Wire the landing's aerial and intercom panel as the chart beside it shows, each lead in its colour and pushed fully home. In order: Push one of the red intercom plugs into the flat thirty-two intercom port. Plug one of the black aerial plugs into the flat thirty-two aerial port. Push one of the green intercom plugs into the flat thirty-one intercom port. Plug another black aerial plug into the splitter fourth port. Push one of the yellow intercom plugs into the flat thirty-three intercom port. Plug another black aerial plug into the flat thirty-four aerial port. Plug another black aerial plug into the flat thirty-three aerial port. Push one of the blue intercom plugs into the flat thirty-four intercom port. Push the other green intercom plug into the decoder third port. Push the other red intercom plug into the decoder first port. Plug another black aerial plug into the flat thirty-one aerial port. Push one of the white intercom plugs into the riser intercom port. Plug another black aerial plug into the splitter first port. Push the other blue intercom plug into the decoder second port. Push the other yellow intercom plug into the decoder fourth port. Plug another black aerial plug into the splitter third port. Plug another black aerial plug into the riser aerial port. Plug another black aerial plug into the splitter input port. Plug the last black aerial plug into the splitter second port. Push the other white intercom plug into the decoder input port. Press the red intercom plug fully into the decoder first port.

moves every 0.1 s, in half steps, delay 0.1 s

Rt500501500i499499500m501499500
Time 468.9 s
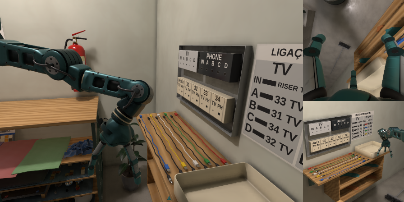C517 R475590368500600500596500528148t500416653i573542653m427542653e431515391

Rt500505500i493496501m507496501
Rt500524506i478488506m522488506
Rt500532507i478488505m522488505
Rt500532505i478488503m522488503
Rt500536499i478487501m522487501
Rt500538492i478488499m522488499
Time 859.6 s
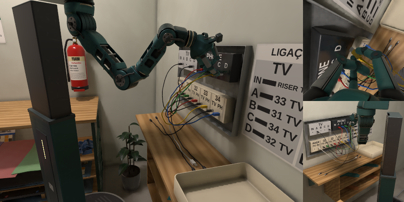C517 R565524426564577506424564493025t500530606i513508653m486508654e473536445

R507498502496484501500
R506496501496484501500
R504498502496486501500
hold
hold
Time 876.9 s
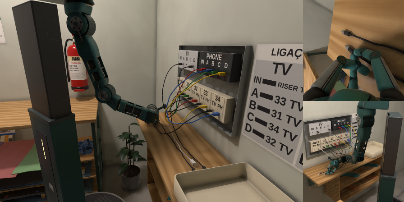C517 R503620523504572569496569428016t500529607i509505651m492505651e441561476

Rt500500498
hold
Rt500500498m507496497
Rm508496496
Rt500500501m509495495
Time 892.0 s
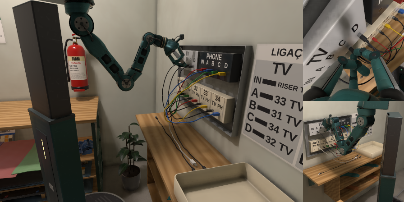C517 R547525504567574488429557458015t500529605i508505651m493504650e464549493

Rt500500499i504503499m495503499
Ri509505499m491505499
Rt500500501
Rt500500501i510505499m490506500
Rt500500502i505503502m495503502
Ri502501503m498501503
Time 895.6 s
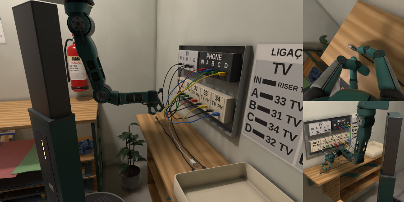C517 R510607531521577561527555421030t500529607i517510653m482510652e438562479

R505530504528518541500
R506522501524518539500
R504514499518514531500
R503510500512510523500
R501504502505506514500
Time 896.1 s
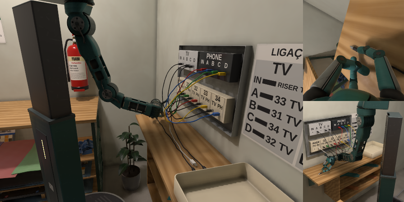C517 R511612532508567574496574433030t500529607i517510653m482510652e446559478

R500502500
R500500500500500500500
hold
hold
hold
R501512512500506500500
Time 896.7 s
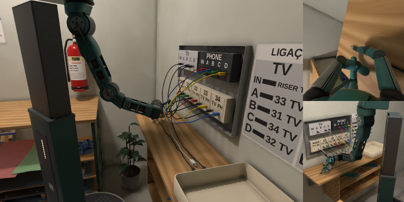C517 R511613532507567574494574434030t500529607i517510653m482510652e446559478

R503524520499510498500
R502534516
R502536506
R501522502
Rm500500501
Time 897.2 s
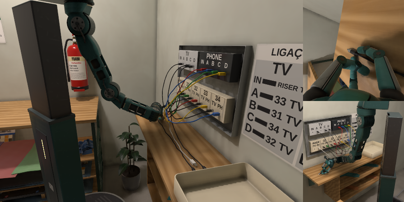C517 R512619535511567574491575434028t500529607i516509652m484509651e448558479

R497510500i503501502m498501503
Ri504502502m496502503
Ri505503503m494503504
Ri493496501m507496501
Ri484491492m516491492
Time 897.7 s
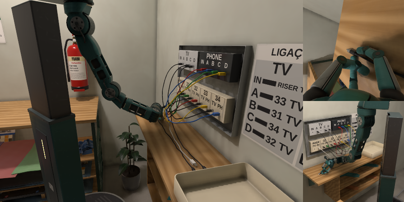C517 R512619535511567574492575434026t500529607i516509652m485509652e448558479

hold
Ri493496495m507496495
Ri495499498m506498497
Ri496499499m505498498
Rt500500499i496499499
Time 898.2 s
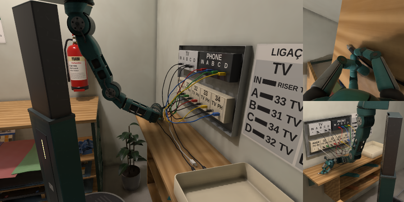C517 R512620535511567574491574434016t500529607i509505650m492505650e448558479

hold
hold
hold
R498496501
R496488501
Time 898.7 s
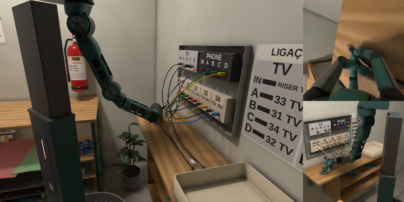C517 R511619535511567573491574433017t500529606i510506651m491505651e448559479

R488476501t500500501i494497497m507496496
R480468500i491495496m509495495
R469466498i490494495m510494495
R464472499i488493494m511494494
R474482499t500500498m512493493
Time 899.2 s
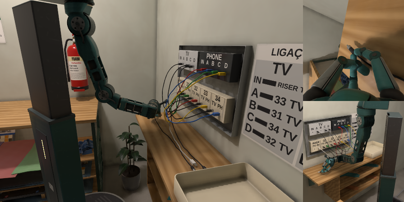C517 R506612535511567573491574433016t500529607i509505651m492505651e437562478

Rm513493493
hold
R503502500501500502500
hold
hold
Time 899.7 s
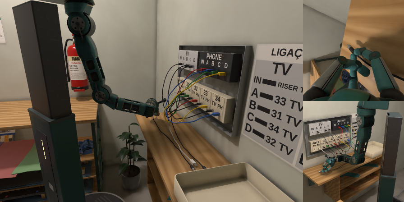C517 R505611535510567574491574434016t500529605i509505652m493504651e435562478

R495488496504510492500
R494474495508520487500
R490460493508528481500
R494446495508534474500
R502434503506540471500
